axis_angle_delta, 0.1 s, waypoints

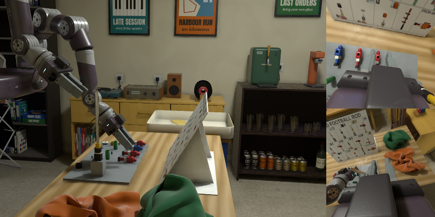R 431 -224 316, 79 -8 -61, -10 -100 0, 26. L 531 3 85, 65 -1 -76, -1 -100 0, 33. Base. Camera 797 -1168 466, -12 97 -20, 99 12 2

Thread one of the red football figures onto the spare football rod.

right position: 0.0 0.0 0.0; rotation: -0.21 0.96 0.19 0.6
left position: 0.3 0.1 -0.1; rotation: 0.02 0.02 1.00 2.5
base: 0.0 0.0 0.0
